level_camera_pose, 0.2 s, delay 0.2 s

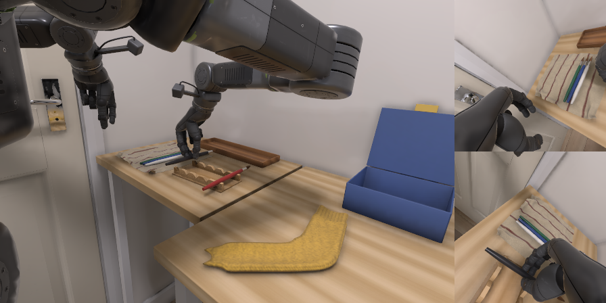R -93 227 681, 16 98 -14, -75 21 62, 8, tips 15 34 124, 24 57 125, 7 57 125, -10 41 60, -22 40 55. L -296 125 620, -1 100 0, 26 0 -97, 38, tips 15 -20 125, 24 -73 126, 6 -73 125, -10 -41 66, -22 -39 59. Base. Camera 273, 1 30 95, 100 -3 0
R477557420516598486425521562008t500500500i500500500m500500500r500500500l500500500 L426531405499600500526500403038t500500500i500500500m500500500r500500500l500500500 B500500500

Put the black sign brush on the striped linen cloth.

R458558437531591473432542560000t500506499i500497499m500498499 L426531405500600500526500403038m500499500r500501500l500500499
